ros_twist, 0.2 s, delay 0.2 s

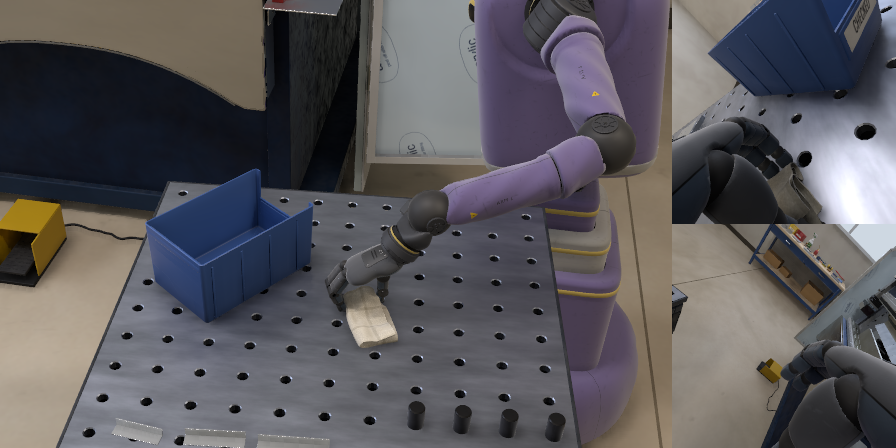R 412 37 1144, 0 0 -100, 100 0 0, 83, tips 17 -11 104, 26 92 107, 7 92 107. L 359 696 815, 2 -2 -100, -92 -39 -1, 50, tips 17 -6 106, 26 -72 106, 7 -72 106. Camera 217 1809 1815, 13 -79 -60, -98 -18 2

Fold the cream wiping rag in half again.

right_twist: {linear: {x: 0.000, y: 0.000, z: 0.000}, angular: {x: 0.00, y: 0.00, z: 0.00}}
right_gripper: {position: 0.083}
right_thumb: {thumb_x: 0.000, thumb_y: 0.000, thumb_z: 0.000}
right_index: {index_x: 0.000, index_y: 0.000, index_z: 0.000}
right_middle: {middle_x: 0.000, middle_y: 0.000, middle_z: 0.000}
left_twist: {linear: {x: 0.006, y: 0.002, z: 0.021}, angular: {x: -0.19, y: 0.46, z: 0.00}}
left_gripper: {position: 0.048}
left_thumb: {thumb_x: 0.000, thumb_y: 0.000, thumb_z: 0.000}
left_index: {index_x: 0.000, index_y: 0.000, index_z: 0.000}
left_middle: {middle_x: 0.000, middle_y: 0.000, middle_z: 0.000}
